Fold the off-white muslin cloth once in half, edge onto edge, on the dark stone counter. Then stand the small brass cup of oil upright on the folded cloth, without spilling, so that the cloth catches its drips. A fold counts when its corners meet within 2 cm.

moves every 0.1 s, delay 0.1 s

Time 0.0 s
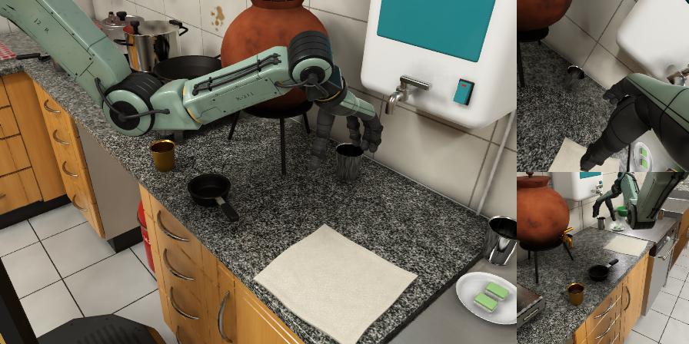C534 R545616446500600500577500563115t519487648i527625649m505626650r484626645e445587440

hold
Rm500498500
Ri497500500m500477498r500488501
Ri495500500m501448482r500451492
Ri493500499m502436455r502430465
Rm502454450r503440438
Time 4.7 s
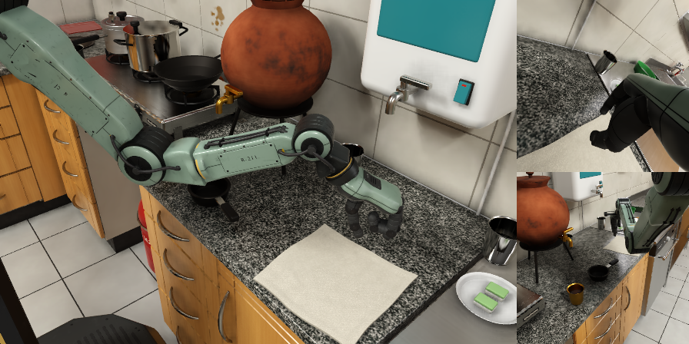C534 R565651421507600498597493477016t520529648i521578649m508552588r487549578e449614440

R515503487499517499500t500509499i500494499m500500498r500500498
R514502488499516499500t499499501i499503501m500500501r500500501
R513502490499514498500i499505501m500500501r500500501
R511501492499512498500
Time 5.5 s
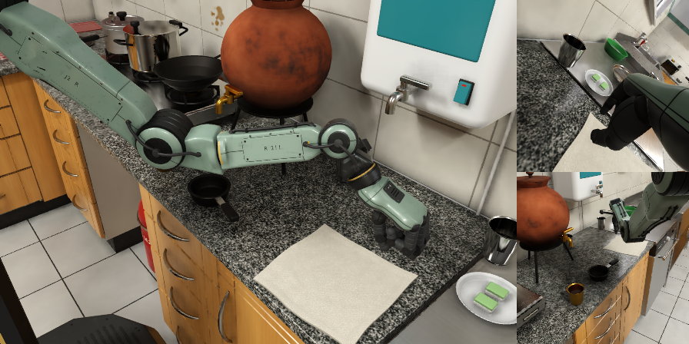C534 R574653412509599494582490444020t519529649i520583650m508552590r487549580e457606441

hold
R502506499501504502500
R505512498503508504500
R507516497504509504500
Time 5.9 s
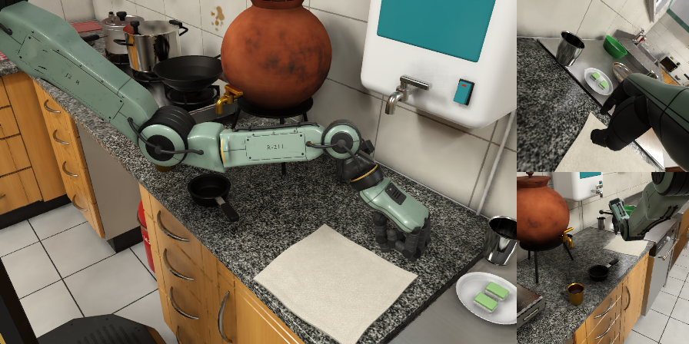C534 R575656412505600496579493439020t519529649i520583650m508552590r487549580e460602441

R507517497503509504500
R505516498502507503500
R503514498501504502500
R501514499501502501500
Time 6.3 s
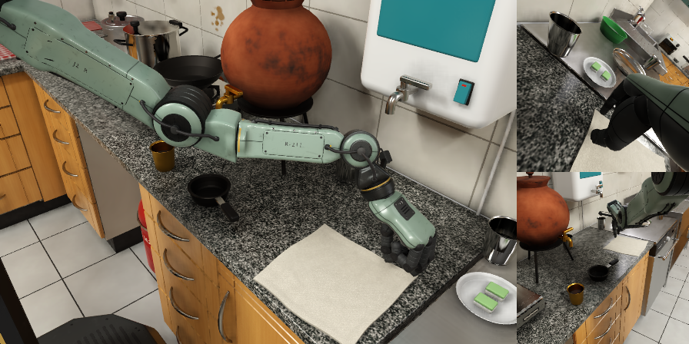C534 R577663411500600500572500431020t519529649i520583650m508552590r487549580e468591440

R500512500
R500507500
hold
Rt501500500
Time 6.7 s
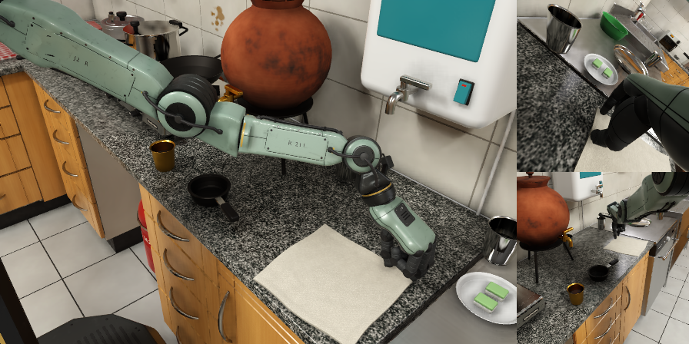C534 R578665410500600500572500431020t519528649i520583650m508552590r487549580e470588440

hold
Rt501503500i500499500
R498506502t501506500i500496500
R497505502t501509500i501492500
R496504502t501512500i501489500
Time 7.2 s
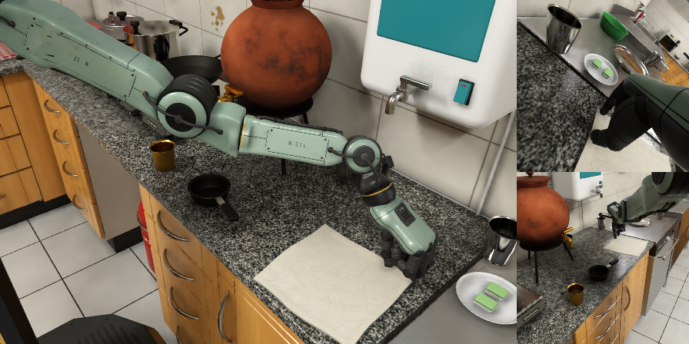C534 R577665411500600500572500431017t518530649i520581650m508552590r487549580e469589440

R497503503t501504499i500496499
R497503503t502515496i502486496m500500497r500500497
R497503502t503525491i504476491m500500496r500500496
R497502502t503526491i504475491
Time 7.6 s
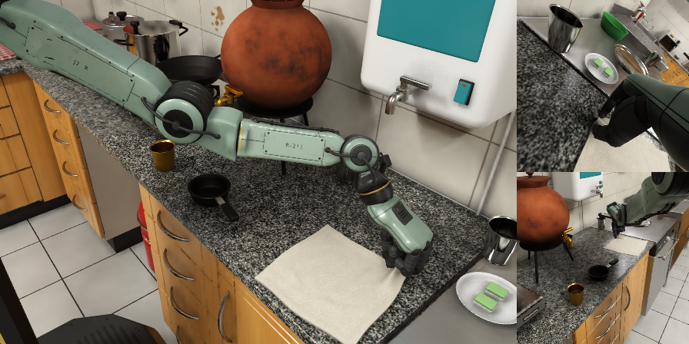C534 R576665412500600500572500430000t520543647i522568648m508552588r487549578e467593441

R498501502m500500496r500500497
R498501502t502521492m500500496r500500497
R498500502m500500496r500500497
R497494504t502519494i503482493m500500496r500500497
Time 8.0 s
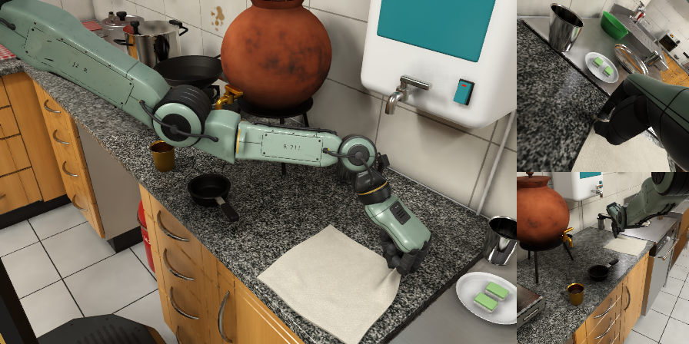C534 R576665412500600500572500430000t520545647i522566648m508553583r487549574e466594441

R493486507t502516495i503484494m500500496r500501497
R489479511t501514496i502486495r500501497
R485474515t501510497i502489497m500500497r500501497
R482475518t500507498i501493498m500501497r500501497
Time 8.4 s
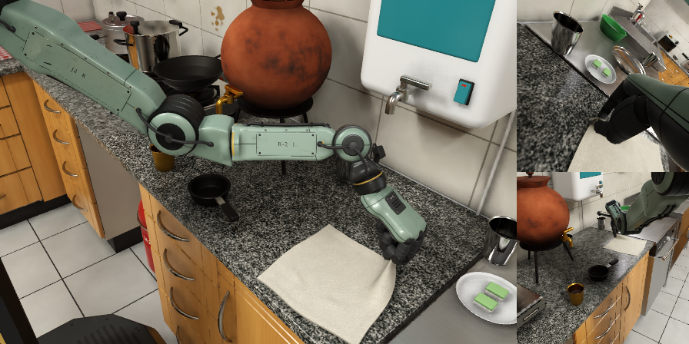C534 R572658416500600500572500431000t520545647i522567649m508553579r487550570e460603444

R479479521t501505499i501495499
R476487524t500504499i500496499m500501499r499502499
R474495525t500502500i500498500m500500501r500501501
R476503523m500500503r500500503
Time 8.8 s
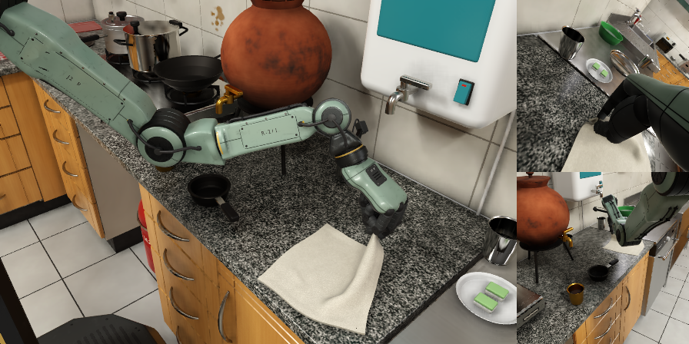C534 R562650426501600500572499431000t520544648i522567650m508554576r486551568e452612449

R481507519t500501500i500499500m500499505r500498504
R490506511m500499505r500498504
R497503503m500499505r500499504
Rm500500504r500499504
